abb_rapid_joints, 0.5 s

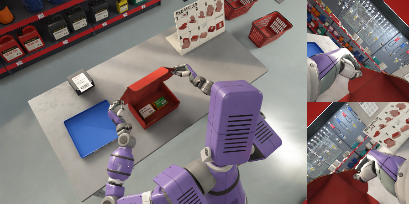R joints 26 47 -13 115 16 -26 116, 563 -218 189, 62 77 -18, 78 -63 1, 0, tips 15 39 124, 21 52 125, 4 52 125, -13 53 122. L joints 42 50 -41 119 -13 -38 148, 562 131 188, 61 -77 -17, -78 -62 -1, 0, tips 16 -40 125, 22 -52 126, 5 -54 125, -13 -55 122. Torso joints 481. Base. Camera 89 331 1235, 32 -29 -90, -58 -81 6
T_ROB_R: MoveAbsJ [25.5,46.6,-12.6,115.4,15.9,-26.0,115.6], vmax, fine, tool0;
T_ROB_R: g_MoveTo 0.0;
T_ROB_R: Set_thumb [15.5,39.0,124.2];
T_ROB_R: Set_index [20.6,52.5,125.0];
T_ROB_R: Set_middle [4.3,52.2,125.5];
T_ROB_R: Set_ring [-12.8,53.1,121.8];
T_ROB_L: MoveAbsJ [42.4,49.6,-40.5,119.2,-12.5,-37.8,148.4], vmax, fine, tool0;
T_ROB_L: g_MoveTo 0.0;
T_ROB_L: Set_thumb [15.6,-40.1,124.8];
T_ROB_L: Set_index [22.0,-51.7,126.0];
T_ROB_L: Set_middle [4.5,-54.1,125.2];
T_ROB_L: Set_ring [-12.9,-55.3,121.8];
Set_torso [481.5];
Set_base [0.0,0.0,0.0];

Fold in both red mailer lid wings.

T_ROB_R: MoveAbsJ [21.8,38.4,-8.6,120.4,7.2,-33.5,116.1], vmax, fine, tool0;
T_ROB_R: Set_thumb [16.5,52.9,119.0];
T_ROB_R: Set_index [20.6,47.5,122.0];
T_ROB_R: Set_middle [4.7,45.8,122.3];
T_ROB_R: Set_ring [-11.6,49.2,119.7];
T_ROB_L: MoveAbsJ [39.2,45.6,-39.5,123.4,-18.0,-47.4,148.2], vmax, fine, tool0;
T_ROB_L: Set_thumb [16.6,-56.2,118.8];
T_ROB_L: Set_index [20.2,-40.4,121.8];
T_ROB_L: Set_middle [4.8,-48.8,122.8];
T_ROB_L: Set_ring [-11.9,-51.3,119.8];
Set_base [-0.2,-0.2,0.0];
